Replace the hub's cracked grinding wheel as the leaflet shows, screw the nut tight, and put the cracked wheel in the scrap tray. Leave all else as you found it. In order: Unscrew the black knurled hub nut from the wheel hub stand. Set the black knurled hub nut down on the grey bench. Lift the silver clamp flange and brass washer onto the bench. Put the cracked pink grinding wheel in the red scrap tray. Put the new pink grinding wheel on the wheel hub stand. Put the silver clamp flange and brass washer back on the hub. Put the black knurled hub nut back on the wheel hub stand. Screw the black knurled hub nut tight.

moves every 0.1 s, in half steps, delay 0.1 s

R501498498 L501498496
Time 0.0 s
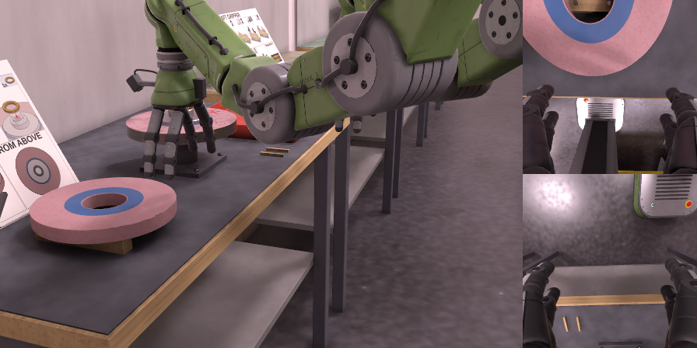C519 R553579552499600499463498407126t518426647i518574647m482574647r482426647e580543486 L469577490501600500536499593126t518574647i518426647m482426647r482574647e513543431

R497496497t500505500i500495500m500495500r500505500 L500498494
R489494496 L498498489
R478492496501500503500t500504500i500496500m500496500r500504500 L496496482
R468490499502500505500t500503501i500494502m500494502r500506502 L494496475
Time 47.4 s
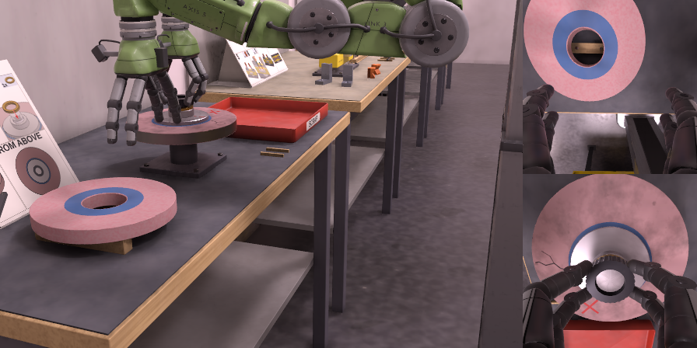C519 R457573582499600501406499535039t519473646i518528646m482529646r482471646e531533580 L453566501501600501536499593126t518574647i518426647m482426647r482574647e528525491

Rt500519494i500471489m500470489r500529489
Rt499517494i500472490m500471490r500528490
Rt499516495i500474491m500473491r500526491
R504496501500492500500
R504494501500482500500
R504494501500472500500
R504494499499460502500
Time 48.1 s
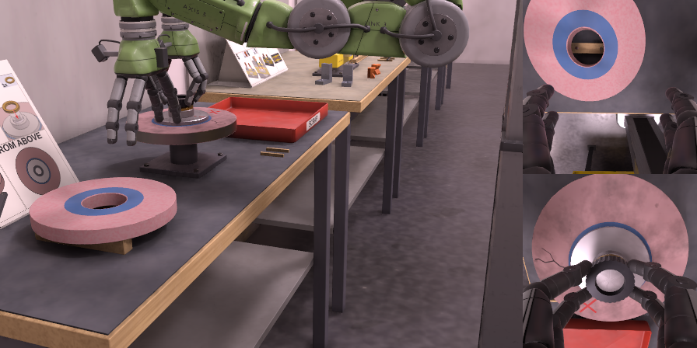C519 R457573582499600501404499529040t519472646i518528646m482530646r482471646e531533580 L453566500501600501536499593126t518574647i518426647m482426647r482574647e528525491

R504494499499448502500m500474491
R504494501500438500500
R504494501500426500500
R504494499500416500500
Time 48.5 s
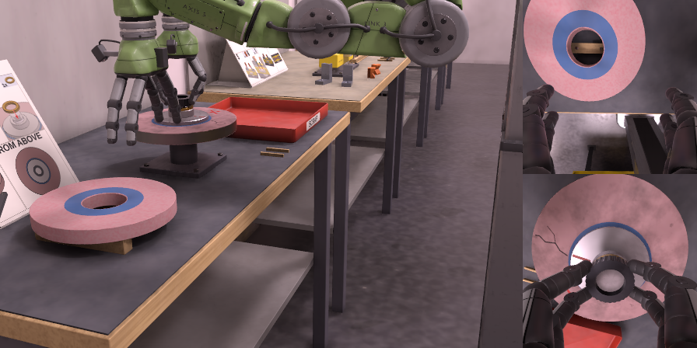C519 R457573582499600500400499492040t519472646i518528646m482530646r482471646e531533580 L453566501501600501536499593126t518574647i518426647m482426647r482574647e528525491

R504496499500412500500
R502496501500410500500
R503496499500410500500
R504496499500410500500
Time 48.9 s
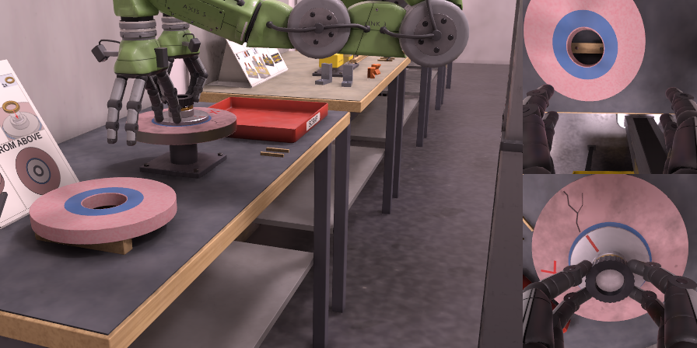C519 R457573582499600499431499427040t519472646i518528646m482529646r482471646e531531580 L453565501500600501537499593126t518574647i518426647m482426647r482574647e528525491

R503496499500408500500
R503496499500410500500
R503496499500410500500
R503496499500410500500i501474491m501473491r501527490
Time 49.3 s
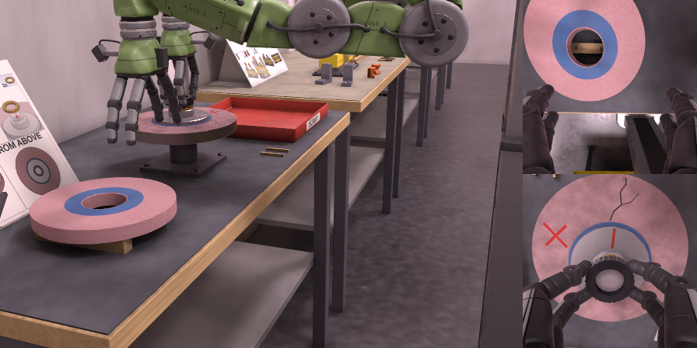C519 R458573582500600499484499401040t519472646i518528646m482529646r482471646e532530580 L453566501501600501537499593126t518574647i518426647m482426647r482574647e528525491

R503496499498410499500
R503496499500408500500
R503496499500408500500
R503496499500410500500
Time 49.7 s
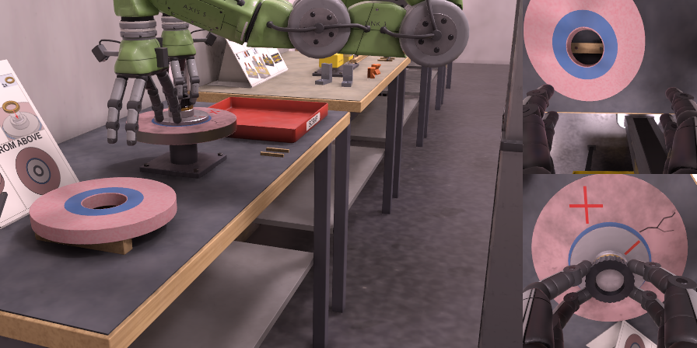C519 R458572583501600499550498413040t519472646i518528646m482529646r482471646e532528580 L453566501501600501537499593126t518574647i518426647m482426647r482574647e528525491

R503496497500410500500
R503496497500410500500
R503496497498410499500
R503496497498410499500
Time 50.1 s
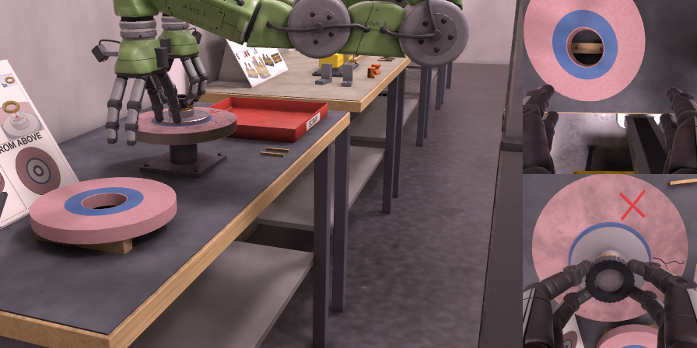C519 R458572583502600500596498472040t519472646i518528646m482529646r482471646e533525580 L453566501501600501536499593126t518574647i518426647m482426647r482574647e528525491

R505496498500410500500
R505496498500408500500
R505496498500408500500
R505496498500410500500
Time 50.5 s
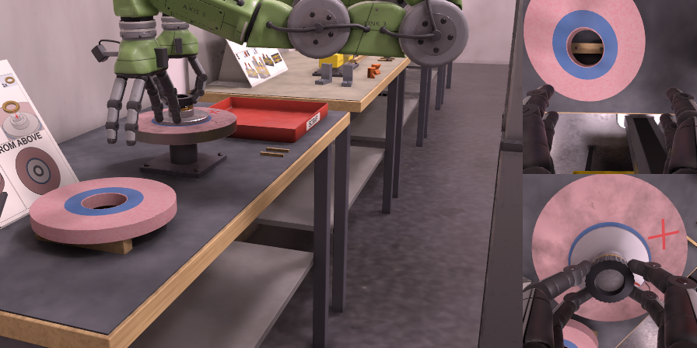C519 R458572584502600501592498539040t519472646i518528646m482529646r482471646e534523580 L453566501501600501536499593126t518574647i518426647m482426647r482574647e528525491

R505496498500410500500t499517494i501474491m501473491r501527491
R505496498498410499500
R505498498498416499500i501473491m501473491r501528491
R505498498500426500500t499518494i501473490m501472490r501528490
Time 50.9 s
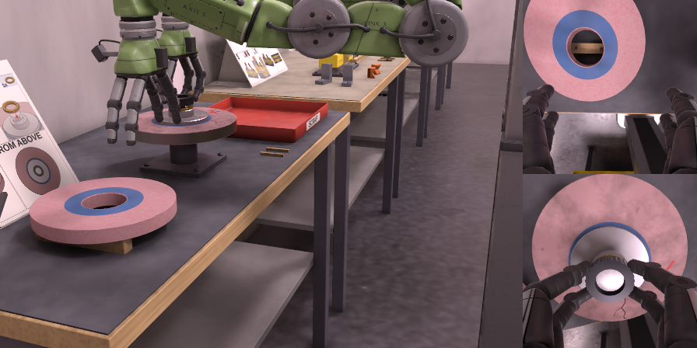C519 R457572584501600501548499587040t519472646i518528646m482529646r482471646e534520580 L453566501501600501536499593126t518574647i518426647m482426647r482574647e528525491

R505496498500438500500i501472490m501471490r501529490
R505496498500450500500
R507498498500462500500
R506496500500472500500
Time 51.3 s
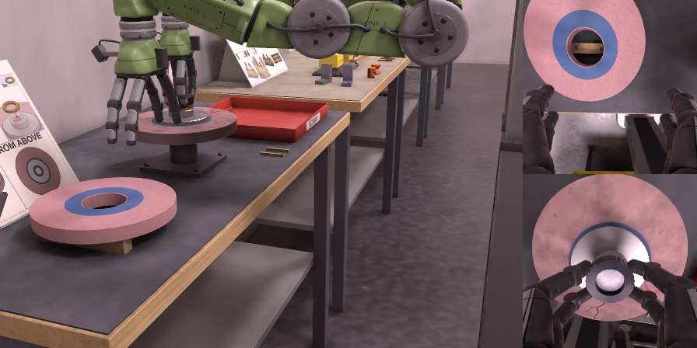C519 R457572583500600502507498600040t519472646i518528646m482529646r482471646e535518580 L453566501501600501536499593126t518574647i518426647m482426647r482574647e528525491

R504496499500486500500i501472490m501471490r501529490
R504496499500496500500i501472490m501471490r501529490
Ri501472490m501471490r501529490
Ri501472490m501471490r501529490
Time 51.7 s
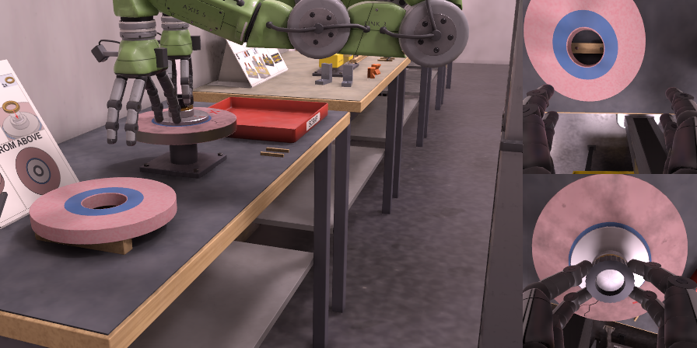C519 R457572583500600502497498600040t519472646i518528646m482529646r482471646e535517580 L453566500501600501536499593126t518574647i518426647m482426647r482574647e528525491

R504498499500500500500t500516495i501476492m501475492r501525492
Rt500507499i501490498m501489498r501511498
Rt500499500i500500501m500500501r500500501
Ri500501500m500501500r500499500
Rt500498500i500501500m500501500r500499500
R504500501t500498499i500501499m500501499r500498499
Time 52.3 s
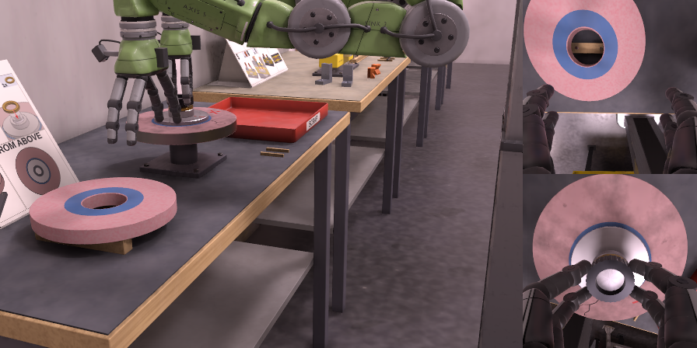C519 R457572583500600502497498600044t519471646i518531647m482532647r482469647e534517580 L453566500500600501536499593126t518574647i518426647m482426647r482574647e528525491

Rt500495500i500504500m500503500r500496500
Rt500493500i500507499m500506499r500494500
Ri500506500
Ri500503500m500503500
hold
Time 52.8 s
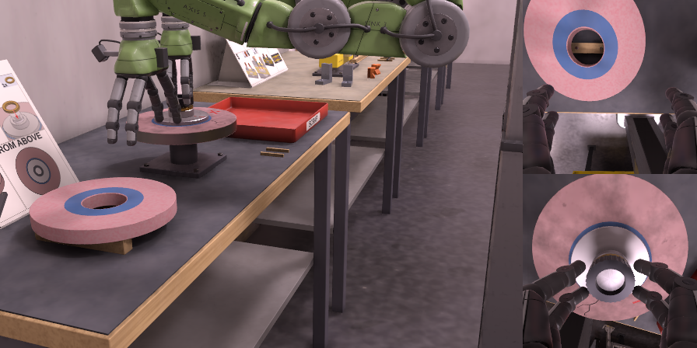C519 R457572583500600502497498600057t519464646i518537646m482537646r482464646e534517580 L453566500501600501536499593126t518574647i518426647m482426647r482574647e528525491

R504498501500510500500
R504498499500520500500
R504498499500534500500
R506500500500546500500
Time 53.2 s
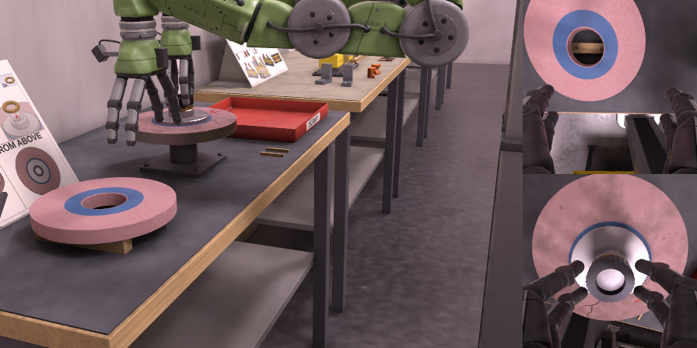C519 R457572583500600502504498600059t519463646i518538646m482538647r482463646e534518580 L453566500501600501536499593126t518574647i518426647m482426647r482574647e528525491

R504498501500560500500
R504498501500572500500
R502498501499584502500
R504500501500596500500
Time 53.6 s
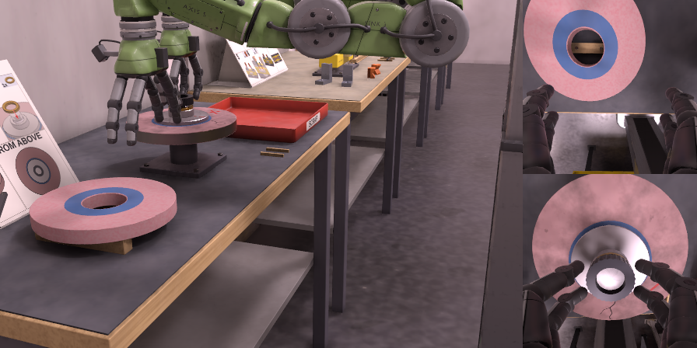C519 R457572583501600501553498585059t519463646i518538646m482538647r482463646e534521580 L453566500501600501536499593126t518574647i518426647m482426647r482574647e528525491

R504500501500604500500
R502498501500604500500
R504498499500604500500
R504496501500604500500
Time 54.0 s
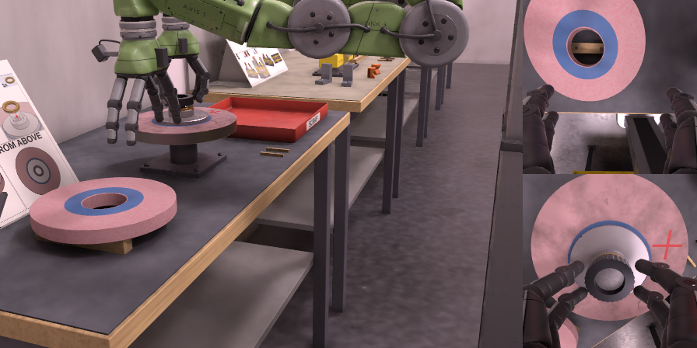C519 R458572583502600500597498524059t519463646i518538646m482538647r482463646e533524580 L453566500501600501536499593126t518574647i518426647m482426647r482574647e528525491

R504498501500604500500
R502498501500604500500
R504500501500604500500
R504498501500604500500
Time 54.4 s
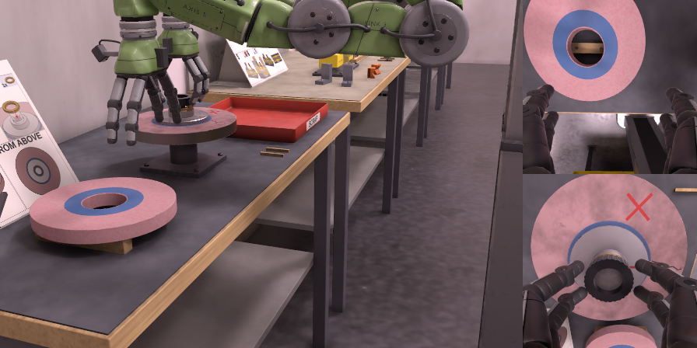C519 R458572583501600499590498457059t519463646i518538646m482538647r482463646e533527581 L453566500500600501536499593126t518574647i518426647m482426647r482574647e528525491

R504498501500604500500
R502498501500604500500
R502498501500604500500
R504498499500604500500
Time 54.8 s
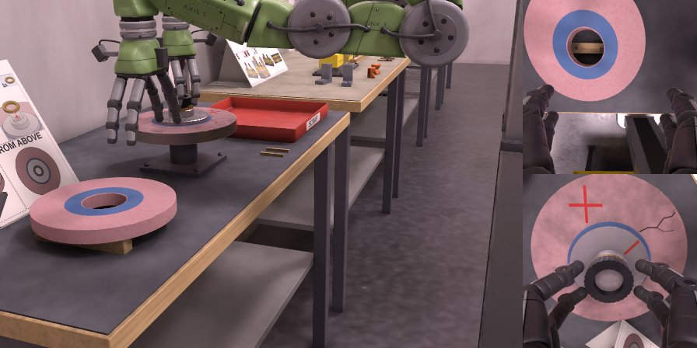C519 R458572582500600499534499406059t519463646i518538646m482538647r482463646e532529580 L453566500501600501536499593126t518574647i518426647m482426647r482574647e528525491

R504498501500604500500
R504498501500604500500
R504498501500604500500
R504498501500604500500
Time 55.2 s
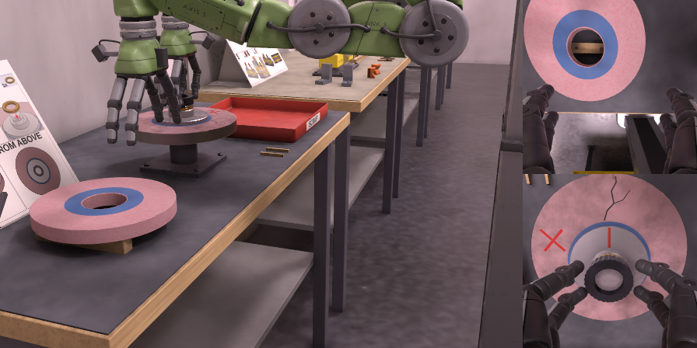C519 R458573582499600499448499414059t519463646i518538646m482538647r482463646e531532580 L453566500501600501536499593126t518574647i518426647m482426647r482574647e528525491

R504498501500604500500
R504498501500604500500
R504498501499594502500
R504498501499584502500
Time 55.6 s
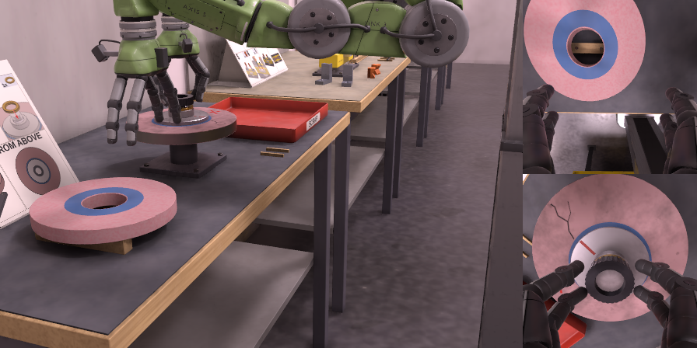C519 R457572582499600500406499466059t519463646i518538646m482538647r482463646e531532580 L453566500501600501536499593126t518574647i518426647m482426647r482574647e528525491

R504498499500570500500
R504496499500558500500
R504498501500544500500
R504498501500532500500
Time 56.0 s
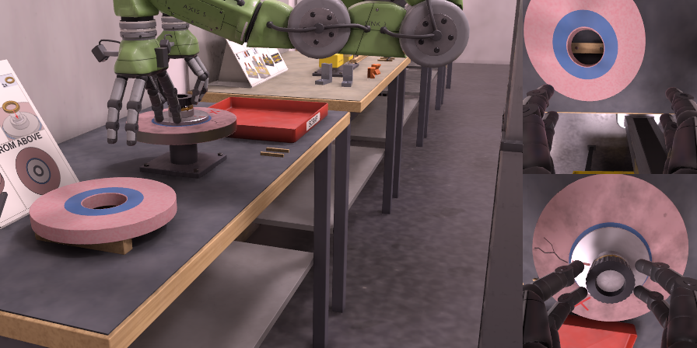C519 R457572582499600501402499520059t519463646i518538646m482538647r482463646e531533580 L453566500501600501536499593126t518574647i518426647m482426647r482574647e528525491

R504498501500518500500
hold
hold
Rt500501500i500498500m500498500r500502500
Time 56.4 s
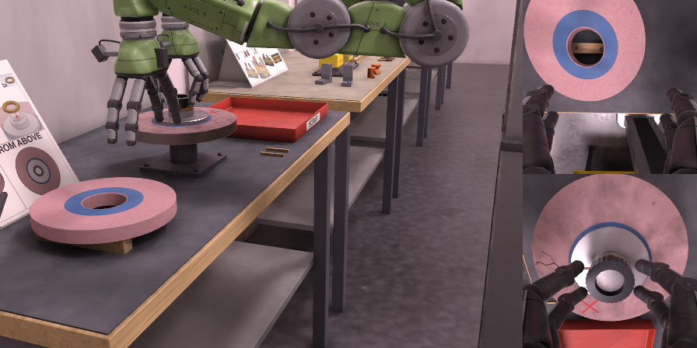C519 R457572582499600501406499535059t519463646i518538646m482538647r482463646e531533580 L453566500501600501536499593126t518574647i518426647m482426647r482574647e528525491

Rt500507500i500493500m500493500r500507500
Rt500508501i500493500m500492500
Rt500507499i500490498m500490498r500510498
Rt499500500i500499500m500499500r500501500
Rt500502500i500497500m500496500r500503500
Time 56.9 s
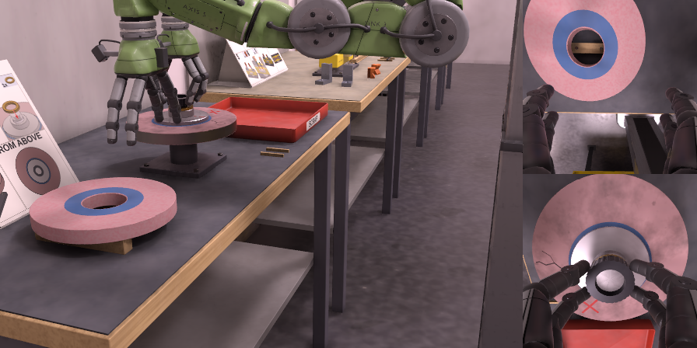C519 R456573582499600501406499535045t519470646i518531646m482531646r482469646e531533580 L453566500501600501536499593126t518574647i518426647m482426647r482574647e528525491

Rt500515497i500480495m500479495r500521495
Rt500527490i500463485m500462485r500537485
Rt500530487i500459481m500457480r500542480
Rt500526490i500463484m500461483r500538484
Rt499523492i500466487m500465486r500534487
